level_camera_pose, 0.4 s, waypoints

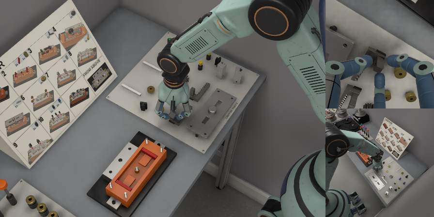R 34 1112 783, 0 100 0, -83 0 55, 27, tips 0 -21 147, 19 11 147, -18 11 146. Base. Camera 1153, 0 81 58, 100 0 0
R508778446500600500417500555027t500500500i500500500m500500500 B500500500

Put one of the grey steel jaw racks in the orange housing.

R508778446500600500417500556012t500508497i491495496m509496496
